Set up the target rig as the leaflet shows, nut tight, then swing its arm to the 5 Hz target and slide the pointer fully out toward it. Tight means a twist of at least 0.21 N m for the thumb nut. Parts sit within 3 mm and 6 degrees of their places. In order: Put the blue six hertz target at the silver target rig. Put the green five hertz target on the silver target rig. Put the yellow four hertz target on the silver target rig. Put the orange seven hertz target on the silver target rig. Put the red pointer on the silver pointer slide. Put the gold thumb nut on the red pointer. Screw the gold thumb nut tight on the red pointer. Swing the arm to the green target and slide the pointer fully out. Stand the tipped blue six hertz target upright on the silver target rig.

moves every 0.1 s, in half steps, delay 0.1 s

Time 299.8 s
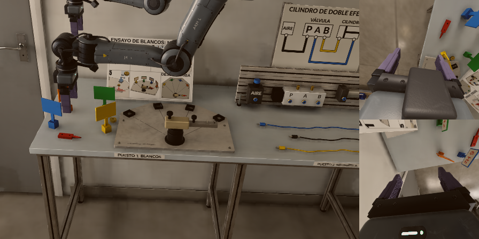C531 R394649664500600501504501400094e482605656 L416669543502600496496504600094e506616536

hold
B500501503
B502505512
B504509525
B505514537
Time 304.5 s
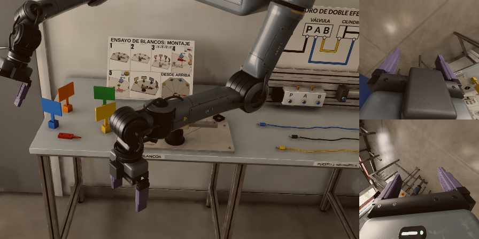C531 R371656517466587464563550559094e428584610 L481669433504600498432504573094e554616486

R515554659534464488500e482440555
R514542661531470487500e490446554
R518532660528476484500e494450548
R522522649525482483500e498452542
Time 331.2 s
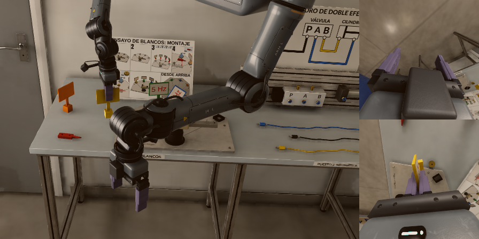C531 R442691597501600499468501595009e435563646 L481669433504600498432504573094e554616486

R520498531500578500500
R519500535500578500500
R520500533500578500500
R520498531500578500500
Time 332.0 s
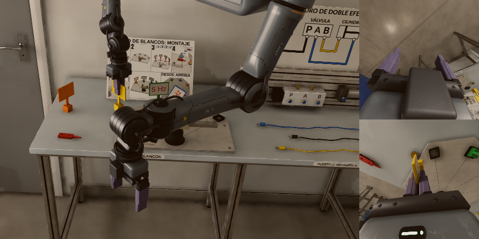C531 R451691609499600499577501564009e438557652 L481669433504600498432504573094e554616486

R517504530500578500500
R518504527500578500500
R515506524500578500500
R515508524500578500500
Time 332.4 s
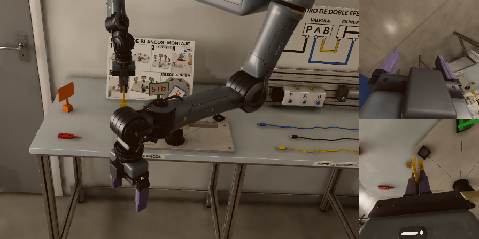C531 R453692615499600500599501516009e439556654 L481669433504600498432504573094e554616486

R515508524500576500500
R514506522500572500500
R512506517500560500500
R508504514500542500500
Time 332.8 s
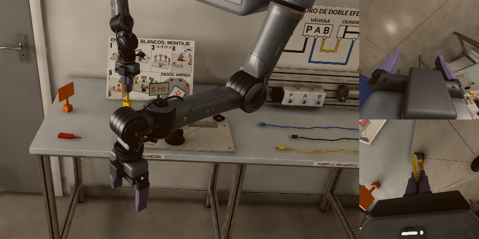C531 R456694620499600500588501452009e440556655 L481669433504600498432504573094e554616486

R505500507500522500500
hold
R500500500
hold
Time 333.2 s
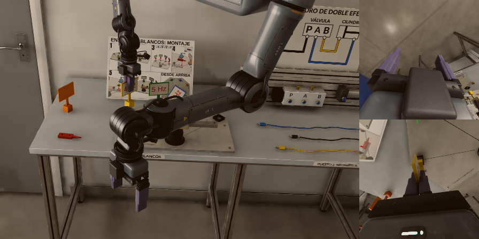C531 R457694622499600500577501436009e441556655 L481669433504600498432504573094e554616486

R500504500
R500520500e499518492
R500536500
R499536498
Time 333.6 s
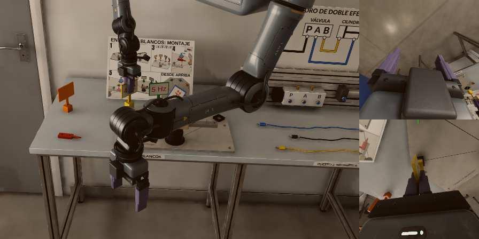C531 R457696623499600501577501436009e441558655 L481669433504600498432504573094e554616486

R501530502
R500522500
R499516498
R500512500
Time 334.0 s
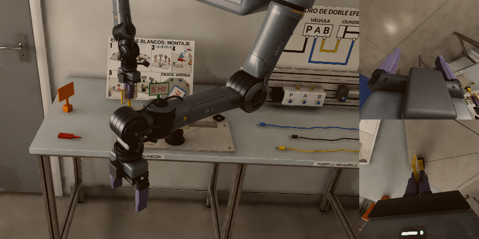C531 R457703622499600500577501436009e442564653 L481669433504600498432504573094e554615486

R500508500
hold
hold
R500502500500500500523
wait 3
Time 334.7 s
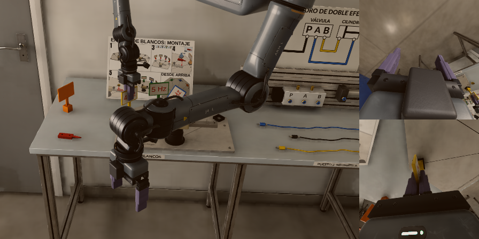C531 R457705622499600500577501436009e442565653 L481669433504600498432504573094e554615486

hold
hold
R498484501
R500456500
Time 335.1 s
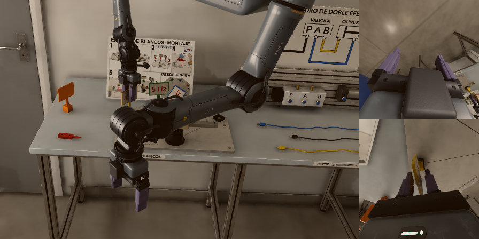C531 R457705622499600500577501436032e442566653 L481669433504600498432504573094e554616486

R498434501
R496426502
R478440500
R447466503500496500500
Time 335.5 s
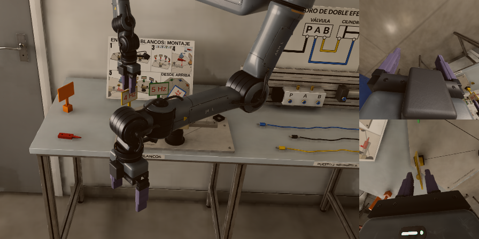C531 R457692623499600501577501436032e440554655 L481669433504600498432504573094e554615486

R416488503500492500500
R396498505500492500500
R383500506500492500500
R377500507500490500500
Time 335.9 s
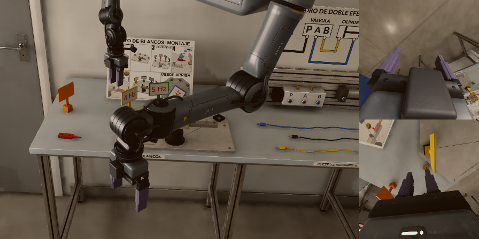C531 R440688623499600500580501440032e438548655 L481669433504600498432504573094e554616486

R374502506500490500500
R374502506500490500500
R374502506500490500500
R377506507500490500500
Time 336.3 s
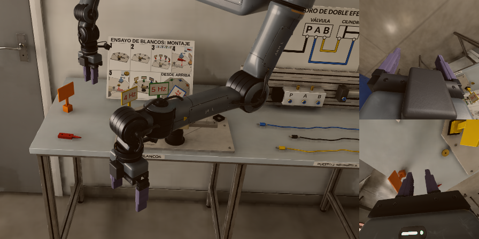C531 R412688625499600500584501446032e436551652 L481669433504600498432504573094e554616486

R395510508500492500500
R422512505500494500500
R451510503
R479504502
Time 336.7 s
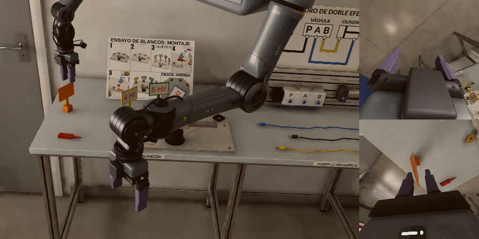C531 R389690627500600499587500451032e434562646 L481669433504600498432504573094e554616486

hold
R501500502503500501500
hold
hold
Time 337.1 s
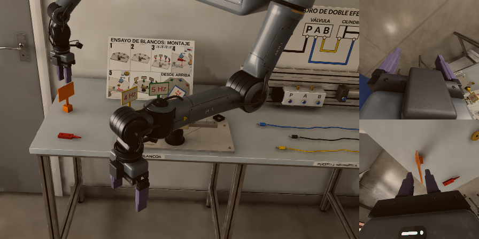C531 R387690627499600500587501452032e433563644 L481669433504600498432504573094e554615486

R500524500
R502548499
R503560497
R500558500
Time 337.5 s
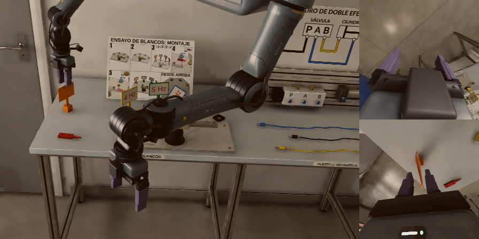C531 R387696627499600500587501452032e433568642 L481669433504600498432504573094e554616486

R501548502
R502534499500498500475
R500520500
R499512498
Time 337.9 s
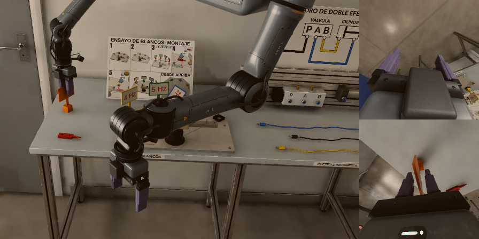C531 R387706627499600500588501452032e434578635 L481669433504600498432504573094e554615486

hold
hold
R500500500500502500495
R500500500500502500495
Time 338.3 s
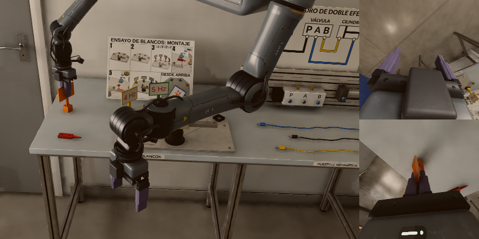C531 R387708627499600500588501452009e434579633 L481669433504600498432504573094e554615486

R500498500
R501484502
R501468502
R497448503
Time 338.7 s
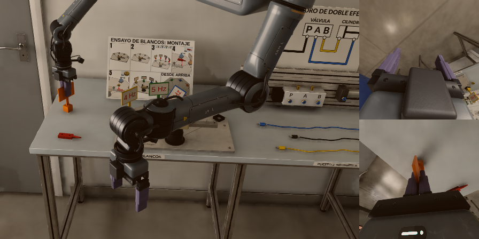C531 R387707627499600500587501452009e434578635 L481669433504600498432504573094e554616486

R496436502e490436537
R499440503
R503456501
R504478498
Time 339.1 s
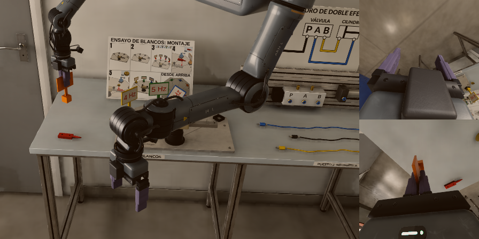C531 R387694627499600500587501452009e433566642 L481669433504600498432504573094e554616486

hold
hold
R500500500
R504500498500498500500
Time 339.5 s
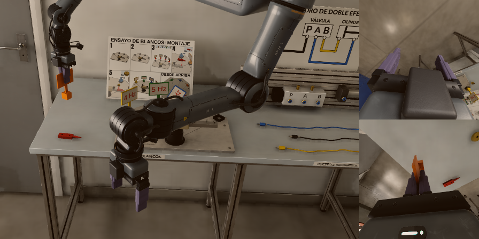C531 R387691627499600500587501452009e433564644 L481669433504600498432504573094e554616486

R519498483500496500500
R540498466500492500500
R561498450500486500500
R577498437500484500500
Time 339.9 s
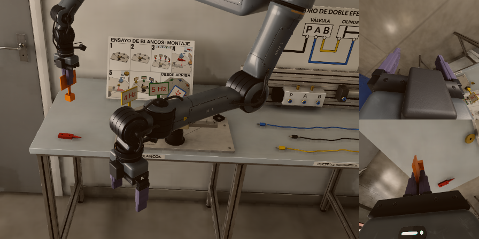C531 R393691622499600500590501456009e433562645 L481669433504600498432504573094e554616486

R588500430500484500500
R591502429498482501500
R594502434497480499500
R596500440499480498500
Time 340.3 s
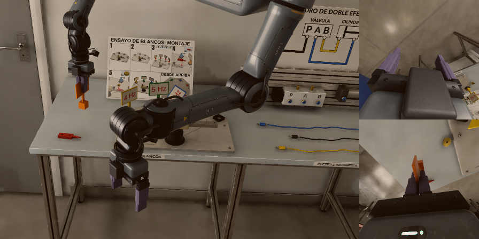C531 R413691606498600500595501469009e434560647 L481669433504600498432504573094e554616486

R601498451500480500500
R606498464500480500500
R607498481500478500500
R609500495500476500500
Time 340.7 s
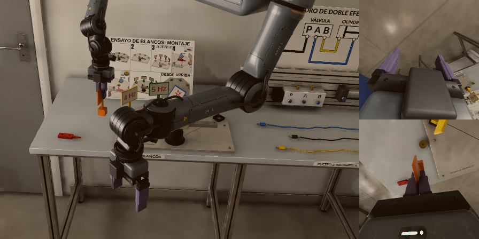C531 R436691596499600500599501484009e436563647 L481669433504600498432504573094e554616486

R609500512499476498500
R608500524499476498500
R605502527500478500500
R608504528500478500500
